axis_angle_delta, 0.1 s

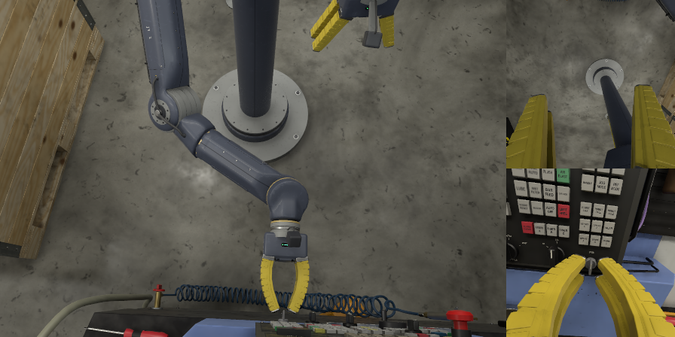R 898 -187 1025, 95 -31 1, -31 -95 0, 17. L 440 74 1204, 0 0 -100, -19 -98 0, 110. Camera 852 -236 1873, -29 8 -95, 26 97 0

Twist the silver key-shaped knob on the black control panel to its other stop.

right position: 1.1 -0.3 0.1; rotation: 0.33 0.58 0.75 0.3; gripper: 1.5
left position: 0.0 0.0 0.0
